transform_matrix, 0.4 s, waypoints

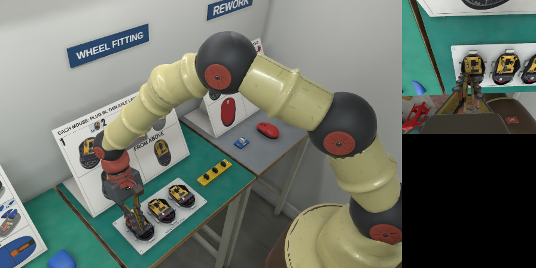R 559 171 46, -34 5 -94, -15 -99 0, 6. Base. Camera 148 563 910, 38 -65 -66, -82 -56 8
matrix: 0.927 -0.152 -0.342 0.559 -0.144 -0.988 0.048 0.171 -0.345 0.004 -0.939 0.046; gripper: 0.006
base: 0.000 0.000 0.000

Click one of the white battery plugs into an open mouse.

matrix: 0.833 -0.147 -0.533 0.567 -0.125 -0.989 0.078 0.171 -0.539 0.002 -0.842 0.044; gripper: 0.005
